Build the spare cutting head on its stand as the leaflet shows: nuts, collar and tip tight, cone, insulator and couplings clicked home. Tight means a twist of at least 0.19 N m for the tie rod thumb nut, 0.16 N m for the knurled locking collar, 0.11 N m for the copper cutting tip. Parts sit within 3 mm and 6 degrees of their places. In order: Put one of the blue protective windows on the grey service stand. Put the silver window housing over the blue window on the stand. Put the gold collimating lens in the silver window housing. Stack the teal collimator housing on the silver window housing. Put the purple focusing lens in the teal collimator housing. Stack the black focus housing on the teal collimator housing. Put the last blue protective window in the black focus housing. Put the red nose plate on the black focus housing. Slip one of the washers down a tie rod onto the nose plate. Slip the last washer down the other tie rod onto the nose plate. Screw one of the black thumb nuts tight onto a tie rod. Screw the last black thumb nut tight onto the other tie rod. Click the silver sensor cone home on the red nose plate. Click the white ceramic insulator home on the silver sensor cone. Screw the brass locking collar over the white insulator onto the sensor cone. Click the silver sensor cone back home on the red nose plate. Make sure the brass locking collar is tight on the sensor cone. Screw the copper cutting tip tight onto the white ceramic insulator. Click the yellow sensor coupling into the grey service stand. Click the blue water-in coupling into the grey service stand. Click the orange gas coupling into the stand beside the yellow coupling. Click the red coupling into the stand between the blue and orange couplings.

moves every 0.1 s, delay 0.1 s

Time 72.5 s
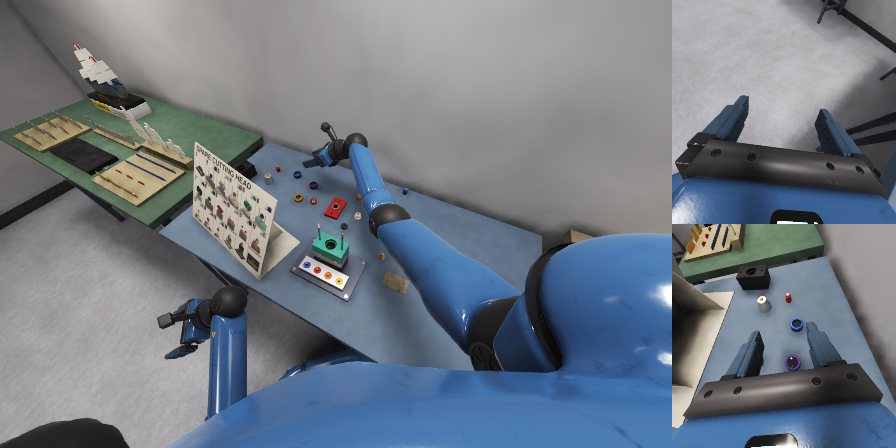C554 R475638435427555540548500588061e534609333 L392662281420557481477500597094e446652215

R500520500e501520500 L500520500e500520500
R500520500e501520500 L500520500e500520500
R501520500e501520500 L500519500e500520500
R500519500e501520500 L500519500e500520500
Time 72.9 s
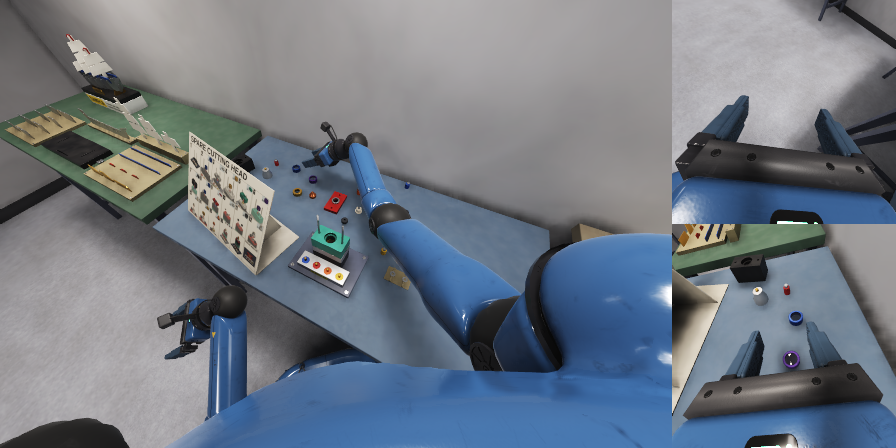C554 R475638435427555540548500588061e534609333 L392662281420557481477500597094e446652215

R500519500e500520500 L500519500e500520500
R500517500e500520500 L500518500e500520501
R500514499e500520500 L500515500e500520502
R500510500e500515500 L500510500e500516501
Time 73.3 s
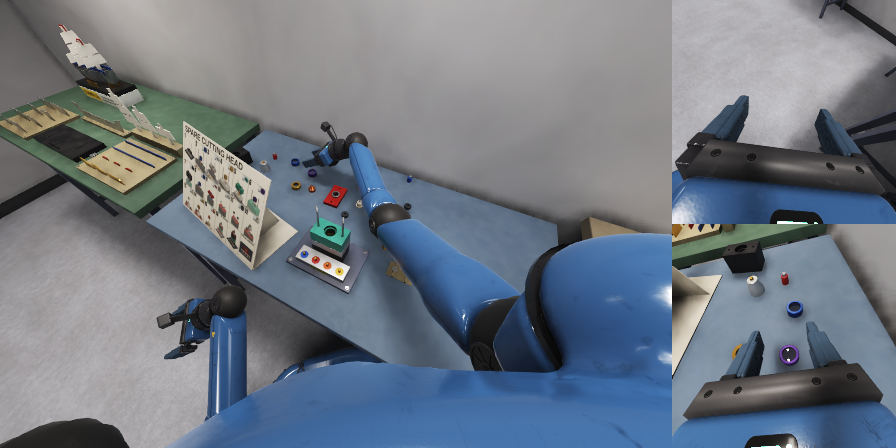C554 R475638435427555540548500588061e534609333 L392662281420557481477500597094e446652215

R500505500e500507501 L500505499e500508501
hold
hold
L500500500
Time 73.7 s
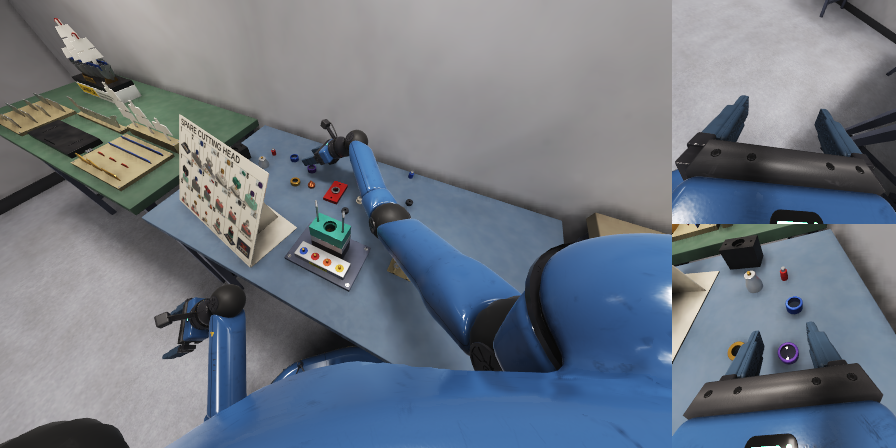C554 R475636435427555540548500588061e534608333 L392660281420557481477500597094e446651216

hold
hold
R500510499
R500519498500500501500
R500521499
